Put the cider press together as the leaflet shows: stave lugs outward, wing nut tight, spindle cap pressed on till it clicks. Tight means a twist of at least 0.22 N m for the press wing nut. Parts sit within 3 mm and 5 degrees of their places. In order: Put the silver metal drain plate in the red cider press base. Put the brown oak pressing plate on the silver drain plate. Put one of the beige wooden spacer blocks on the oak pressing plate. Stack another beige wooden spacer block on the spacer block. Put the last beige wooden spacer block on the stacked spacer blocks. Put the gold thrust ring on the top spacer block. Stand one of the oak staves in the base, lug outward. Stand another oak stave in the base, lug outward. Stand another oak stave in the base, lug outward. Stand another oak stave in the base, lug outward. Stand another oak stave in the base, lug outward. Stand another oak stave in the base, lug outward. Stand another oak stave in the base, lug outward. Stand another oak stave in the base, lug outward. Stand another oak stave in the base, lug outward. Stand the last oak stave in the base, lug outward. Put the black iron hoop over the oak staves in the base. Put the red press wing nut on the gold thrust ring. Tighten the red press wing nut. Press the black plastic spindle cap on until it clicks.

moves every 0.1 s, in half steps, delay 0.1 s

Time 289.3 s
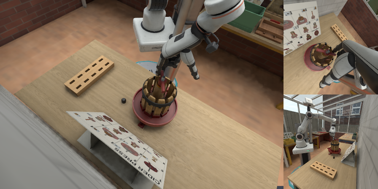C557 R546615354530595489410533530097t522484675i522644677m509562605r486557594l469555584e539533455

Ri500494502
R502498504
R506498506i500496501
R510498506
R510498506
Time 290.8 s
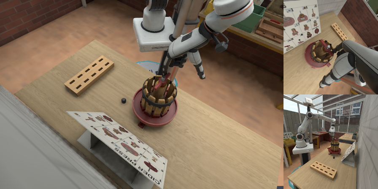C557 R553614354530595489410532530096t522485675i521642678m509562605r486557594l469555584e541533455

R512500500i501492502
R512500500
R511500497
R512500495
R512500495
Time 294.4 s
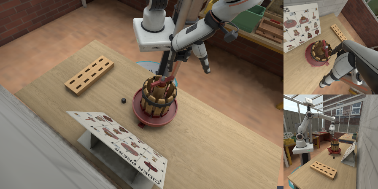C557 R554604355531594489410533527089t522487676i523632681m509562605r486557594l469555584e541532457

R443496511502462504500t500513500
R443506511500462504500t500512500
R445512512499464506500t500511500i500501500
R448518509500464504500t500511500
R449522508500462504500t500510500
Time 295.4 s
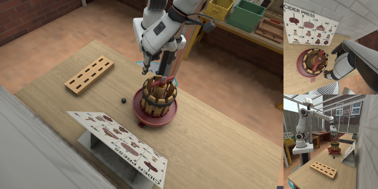C557 R525611361524596511412526460053t522525677i521637680m509562605r486557594l469555584e532525473

R457536507495464504500t500495500i500505499
R457538507495464504500t500500499i500499500m500500499r500500498l501501499
R459538506495464504500t500498500i500504499m499500500r501500500l501500500
R459540506494464503500t500506500i500499498r500500501
R462544506494464503500t500501500i500496498m500500501r500500501
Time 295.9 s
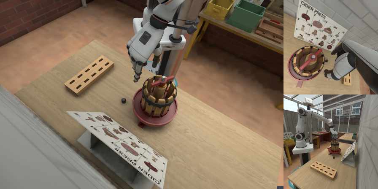C557 R514621362516597516431523431051t522526676i521637680m508562605r486557594l470555584e529524477

R462546506494464503500i500493499
R463546504494464503500t499500500i500491499
R464550502492464502500i500489500
R468554502492464502500i500489500
R470556503492466502500t500501500i500487500
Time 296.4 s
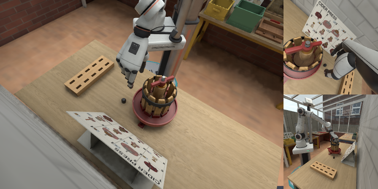C557 R504633363509598516456518412043t521528676i521624678m509562606r486557594l470555584e527525476

R471554502490468501500i500488500
R474552501491470499500t501502500i500488500
R477546500493474500500i500490500
R480546502493476500500t500502500i500495500
R483544502493478500500t500503500i500497500m500500499r500500499
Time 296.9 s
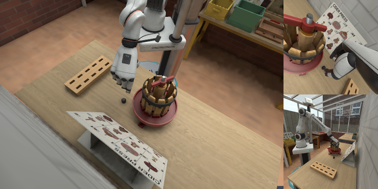C557 R496648363503599512484513402032t522530677i522605678m509562606r486557594l470555584e522527469

R481544501493478500500t499500500m500500499
R483544502494478499500t500503499i500495499
R484546500492478498500t500499500i500499500m500500501
R484548500491480499500t500499500
R484558500491480499500
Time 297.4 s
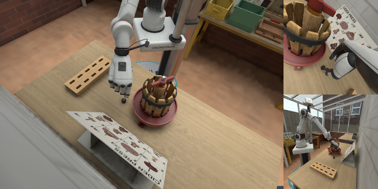C557 R491660362501600508506508400026t521533676i522600678m509562605r486557593l470555584e516530462

R485568498492478498500
R489562498494484499500
R497546501
R501524503
R501508503
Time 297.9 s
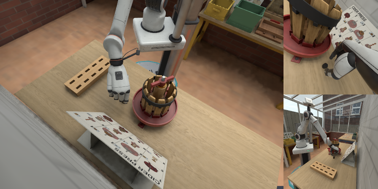C557 R488676362500600503521503402029t521531676i522602678m509562606r486557593l470555584e508538451

hold
hold
R501512503
R499526502
R499530502
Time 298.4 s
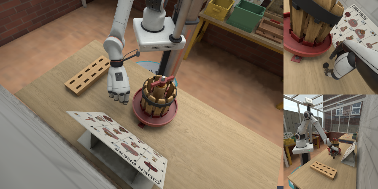C557 R488678362500600502520502402029t521531676i522602678m509562606r486557593l470555584e507539450

R499526502t500502500i499497500
R499518502t500504500i499495500
R499512502t500504500i500494500
R501506503t500504501i500494500
Ri500494500
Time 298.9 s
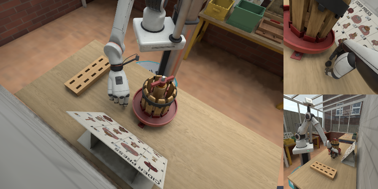C557 R487685362501600503520502402022t521535676i521597678m509562606r486557593l470555584e505542446

Rt500504500i500494500
Rt500506500i500494500
Rt500506500i500493500
Rt500505500i501493500
Rt500502499i500497499
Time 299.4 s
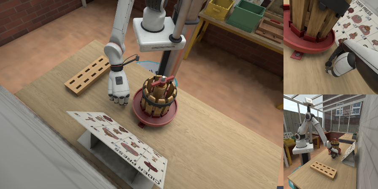C557 R487685362501600502520502402012t521541677i522588679m509562606r486557593l470555584e505542446

Rt500509497i501492497m500500498r500500499l500501499
Rt501516495i502486495m500499495r500500496l501501496
Rt502519495i503483495r500500496
Ri503483494m500500495r500500496l501501496
Rm500500495r500500496l501501497
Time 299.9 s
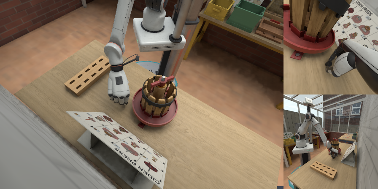C557 R487685362501600502520502402009t521543676i522586678m509561601r486557590l470556580e505542446

R500494500m500500496r500500496l500501497
R500474500m500500496r500501496l500501497
R502450501m500500496r500501496l500501497
R504424500m500500496r499501496l500501497
R509410501499502502500m500500496r499501497l500501497
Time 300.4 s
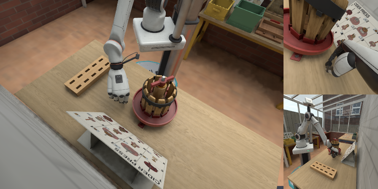C557 R487680362500600502520502402009t521543676i522586678m509562595r486558584l470558576e507539449

R514400499
R519398499m500501497r500502498
R523400497502500501500
R525400496501502503500
R529400494m500501499r499502499
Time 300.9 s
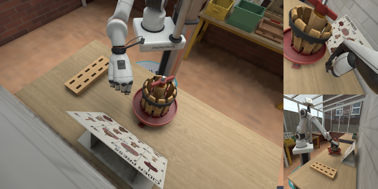C557 R491654361499600501519501402010t521543676i522586678m509563590r486560580l469559573e516529464

R535402492502500501500
R540404491
R545406489
R551406488
R554414487
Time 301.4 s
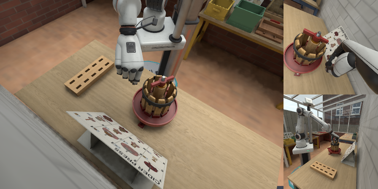C557 R501628358497600501518501402010t521543676i522586678m510564589r485561580l469559572e524524478

R559422486501498498500
R567426484502498497500
R573432482502498497500
R578442481500498496500
R576466482500498496500
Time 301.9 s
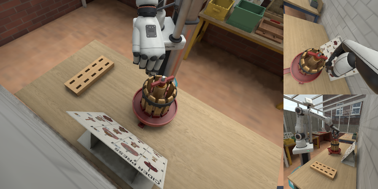C557 R518608354498600502519502402010t521543676i522586678m510564589r485561580l469559572e528523483

R567490484500498496500
R540514491t503518495i502484495
R514522496
R501516503
R498506503
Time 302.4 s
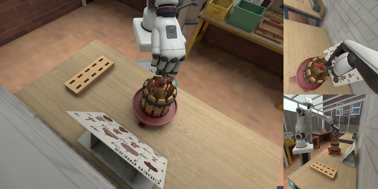C557 R532606350500600503520503402010t522543676i522586678m510564589r485561580l469559572e530524481

hold
hold
hold
R499502502
R500506500
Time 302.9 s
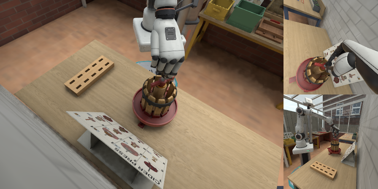C557 R531607350501600502520502402010t522543676i522586678m510564589r485561580l469559572e530524481

R500508500
R500508500
R499508502
R499508502
R499508502
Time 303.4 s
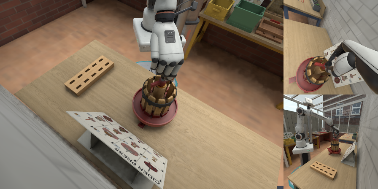C557 R531610350501600502520502402010t522543676i522586678m510564589r485561580l469559572e529524480

R499508502
R501508503
R501510503
R501510503
R501508503
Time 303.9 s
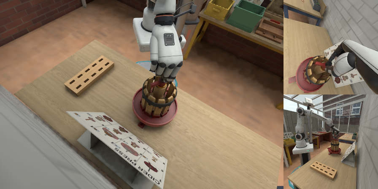C557 R531612350501600502520502402010t522543676i522586678m510564589r485561580l469559572e529524479

R501508503
hold
hold
R499498502
hold
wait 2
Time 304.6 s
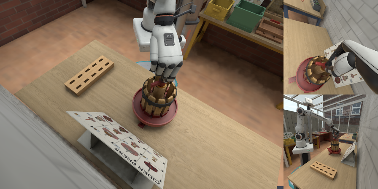C557 R531612350501600502520502402010t522543676i522586678m510564589r485561580l469559572e529524479

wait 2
R501502503
R501504503
R501508503
R501510503
R501512503
R501514503
R502514501
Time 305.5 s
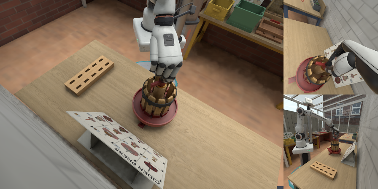C557 R531613350501600502520502402010t522543676i522586678m510564589r485561580l469559572e529524479

R499498502
R501498503
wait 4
R501498503
R501496503
hold
R502494501
